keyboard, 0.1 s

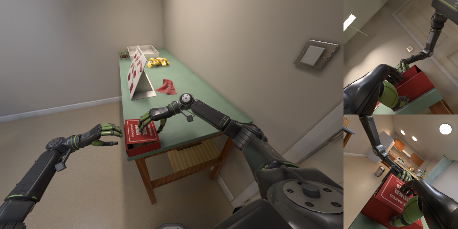R -103 448 400, -48 86 -17, -81 -51 -28, 78, tips 15 1 125, 21 94 126, 4 94 125, -13 90 122, -28 91 108. L -250 456 352, 79 55 27, -52 84 -18, 41, tips 15 -19 124, 21 -76 125, 4 -75 125, -12 -75 122, -28 -77 109. Base. Camera 1373, 0 66 75, 100 0 0

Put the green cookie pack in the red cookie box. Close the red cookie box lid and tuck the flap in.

R> f2 l1 x8 L> a4 r1 s1 x1
